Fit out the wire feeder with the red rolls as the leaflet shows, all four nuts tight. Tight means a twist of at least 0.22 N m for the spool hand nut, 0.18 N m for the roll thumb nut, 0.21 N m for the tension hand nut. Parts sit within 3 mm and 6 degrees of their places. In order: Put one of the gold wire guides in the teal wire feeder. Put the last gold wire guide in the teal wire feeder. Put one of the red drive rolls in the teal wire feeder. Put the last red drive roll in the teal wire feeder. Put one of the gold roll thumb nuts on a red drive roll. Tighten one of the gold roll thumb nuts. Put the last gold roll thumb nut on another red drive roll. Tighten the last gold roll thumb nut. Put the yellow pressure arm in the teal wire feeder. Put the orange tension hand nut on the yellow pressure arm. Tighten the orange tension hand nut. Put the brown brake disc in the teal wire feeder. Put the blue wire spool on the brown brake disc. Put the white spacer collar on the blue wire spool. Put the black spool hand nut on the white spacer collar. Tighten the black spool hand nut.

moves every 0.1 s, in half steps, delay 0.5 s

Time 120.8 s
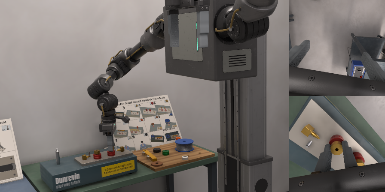C509 R458627678500600500492500400023e473535732 L525504464500600500541500409110e586426482

R501500502500492500500
R501500502500454500500
R501500502500410500500
R500500500500386500500
R499500498500384500500e491488500
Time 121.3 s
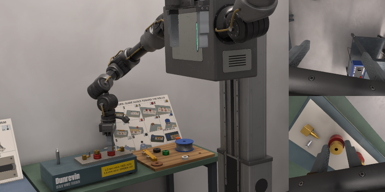C509 R458627677500600500492500400032e472535732 L525504464500600500541500409110e586426482

R500500500500384500500
R500498500500384500500
R500498500500384500500
R501500502500382500500
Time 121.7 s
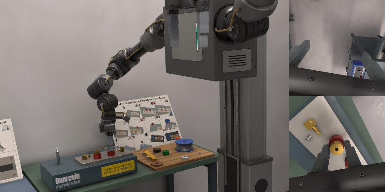C509 R458627678500600500525500403032e472534732 L525504464500600500541500409110e586426482

R501500502500382500500
R500500500500384500500
R500500500500382500500
R500500500500384500500
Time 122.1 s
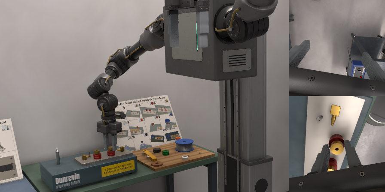C509 R458627677500600500589500454032e471533732 L525504464500600500541500409110e586426481

R500500500500384500500
R500500500500382500500
R500500500500382500500e490490499
R500500500500382500500
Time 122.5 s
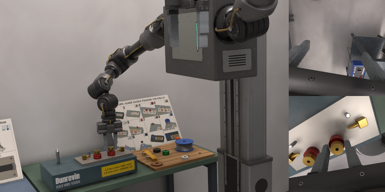C509 R458627678500600500589500546032e470531732 L525504464500600500541500409110e586426481

R500498500500384500500
R500500500499384498500
R500500500499386498500
R500500500500384500500
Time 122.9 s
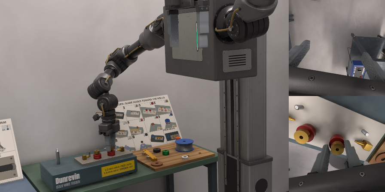C509 R458627678500600500535500594032e469531732 L525504464500600500541500409110e586426481

R500500500498384501500
R500500500498382501500
R500500500500382500500
R500500500500384500500
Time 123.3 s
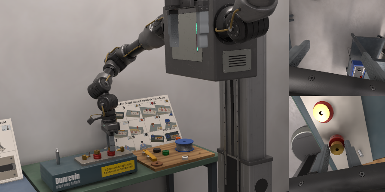C509 R458627678500600500453500588032e468529731 L525504464500600500541500409110e586426482

R500500500500384500500
R500498500500392500468e492490498
R500498500500430500500
R500500500500472500500
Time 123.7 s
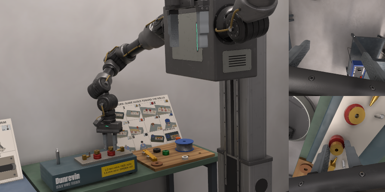C509 R458627678500600500403500524032e467528732 L525504464500600500541500409110e586426482

hold
R500500500500508500500
R500500500500548500500
R500500500500590500500
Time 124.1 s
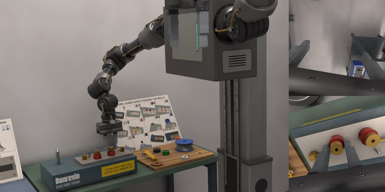C509 R458627678500600500417500445027e466527731 L525504464500600500541500409110e586426482

R500500500500612500500
R500500500500616500500
R500500500500618500500
R500500500500616500500
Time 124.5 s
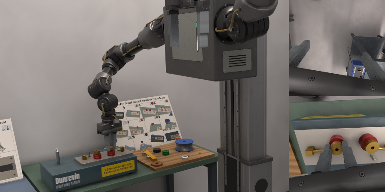C509 R458627678500600500423500436023e466527731 L525504464500600500541500409110e586426482

R500500500500616500500
R500500500500618500500
R500500500500616500500
R500500500500618500500e501502497
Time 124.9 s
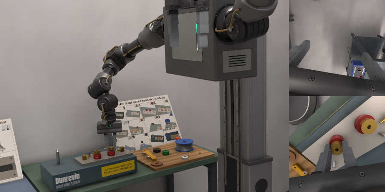C509 R458627678500600500400500504023e467528731 L525504464500600500541500409110e586426482

R500500500500618500500
R500500500500616500500
R500500500500618500500
R499500498500618500500
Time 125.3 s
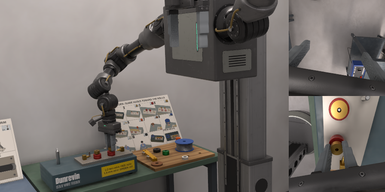C509 R458627678500600500445500583023e468530732 L525504464500600500541500409110e586426482

R499500498500618500500
R499500498500616500500
R499500498500616500500
R499500498500616500500
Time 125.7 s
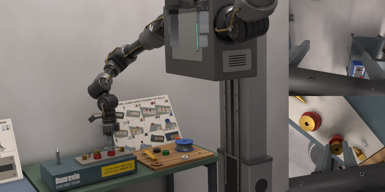C509 R458627678500600500515500599023e469530732 L525504464500600500541500409110e586426482

R499500498500618500500
R499500498500618500500e500502500
R499500498500616500500
R499500498500616500500
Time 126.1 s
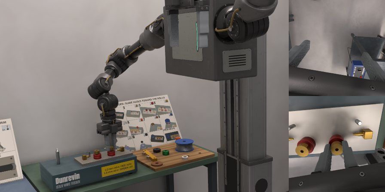C509 R458627678500600500585500553023e470531732 L525504464500600500541500409110e586426482

R499500498500618500500
R499500498500616500500
R499500498500618500500
R499500498500608500500
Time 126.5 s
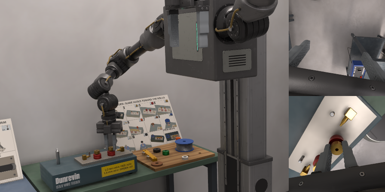C509 R458627678500600500596500472023e471533732 L525504464500600500541500409110e586426482

R499500498500568500500
R497500499500528500500
hold
hold
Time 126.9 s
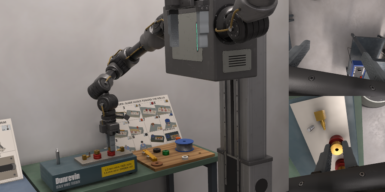C509 R458627678500600500543500410023e472534732 L525504464500600500541500409110e586426482

hold
R497500499500498500510
R497500499500498500509
hold
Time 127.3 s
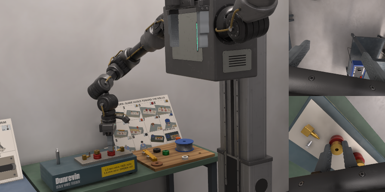C509 R458627678500600500492500400023e473535733 L525504464500600500541500409110e586426482

hold
R503500501500474500500
R503500501500430500500
R500500500500396500500
R500500500500386500500e490488499
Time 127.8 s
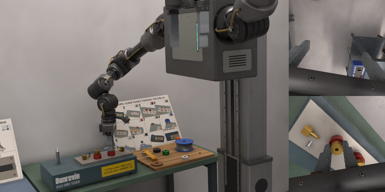C509 R458627678500600500492500400032e473535732 L525504464500600500541500409110e586426482

R500500500500384500500
R500500500500384500500
R500498500500382500500
R501498502500382500500
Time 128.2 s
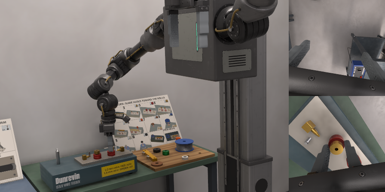C509 R458627678500600500515500401032e472535732 L525504464500600500541500409110e586426482

R500500500500382500500
R500500500500382500500
R500500500500384500500
R500500500500384500500
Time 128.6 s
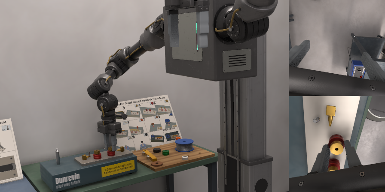C509 R458627677500600500588500453032e470533732 L525504464500600500541500409110e586426482

R500500500500384500500
R500500500500382500500
R500500500500382500500
R501500502500384500500e493488499
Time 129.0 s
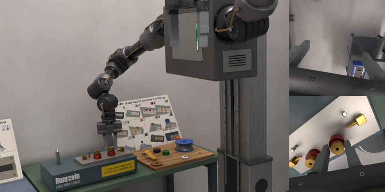C509 R458627678500600500597500526032e470532732 L525504464500600500541500409110e586426482

R500498500499382498500
R500498500499382498500
R502500499500384500500
R500500500498384501500
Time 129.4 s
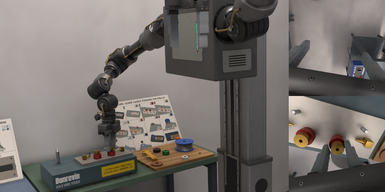C509 R458627677500600500545500589032e469531732 L525504464500600500541500409110e586426482

R500500500498384501500
R500500500500384500500
R500500500500384500500
R500500500500382500500
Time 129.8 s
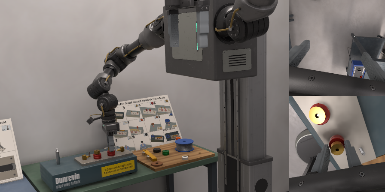C509 R458627678500600500463500593032e468529731 L525504464500600500541500409110e586426481

R500500500500384500500
R500500500500382500500
R500500500500408500468
R500500500500454500500
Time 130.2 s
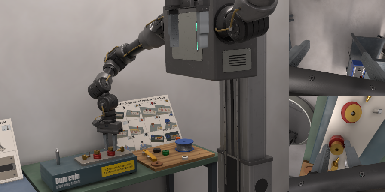C509 R458627678500600500406500534032e467528731 L525504464500600500541500409110e586426481

hold
hold
hold
hold
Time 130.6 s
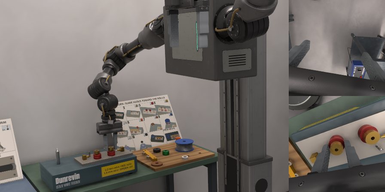C509 R458627678500600500417500444032e466527731 L525504464500600500541500409110e586426481

R500500500500526500500
R500500500500570500500e497498499
R500500500500604500500
R499500498500616500500
R499500498500618500500
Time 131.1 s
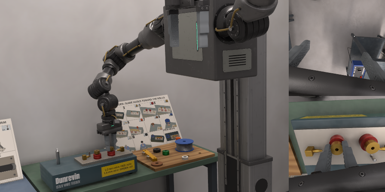C509 R458627678500600500424500435023e466527731 L525504464500600500541500409110e586426481

R499500498500616500500
R499500498500618500500
R499500498500618500500
R500500500500618500500
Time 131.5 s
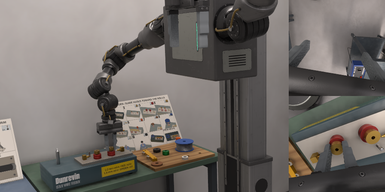C509 R458627678500600500404500472023e466527731 L525504464500600500541500409110e586426481

R500500500500616500500
R500500500500618500500
R499500498500618500500
R499500498500618500500e500502500
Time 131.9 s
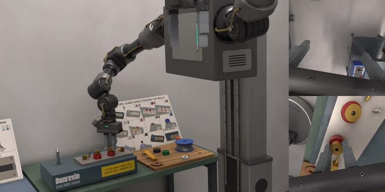C509 R458627678500600500415500553023e467529731 L525504464500600500541500409110e586426482

R499500498500616500500
R499500498500618500500
R499500498500618500500
R499500498500618500500
